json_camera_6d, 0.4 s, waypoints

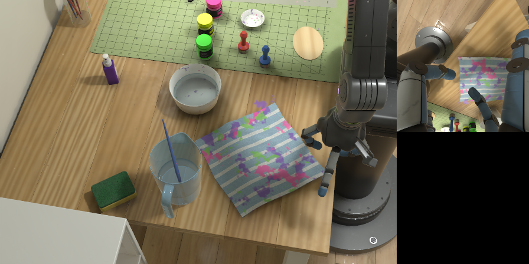R 298 42 1247, -4 47 88, -96 -26 10, 39, tips 0 -28 133, 112 0 131, 0 26 133, -114 0 129. Camera 1226, -6 -50 -86
{"arm": {"position": [0.298, 0.042, 1.247], "rotation": [-0.276, 0.841, -0.465, -0.960, -0.261, 0.098], "gripper": 0.039, "thumb": [0.000, -0.028, 0.133], "index": [0.112, 0.000, 0.131], "middle": [0.000, 0.026, 0.133], "ring": [-0.114, 0.000, 0.129]}}

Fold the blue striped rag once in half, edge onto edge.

{"arm": {"position": [0.298, 0.042, 1.247], "rotation": [-0.276, 0.842, -0.464, -0.960, -0.261, 0.098], "gripper": 0.038, "thumb": [0.000, -0.028, 0.132], "index": [0.114, 0.000, 0.129], "middle": [0.000, 0.025, 0.133], "ring": [-0.115, 0.000, 0.129]}}
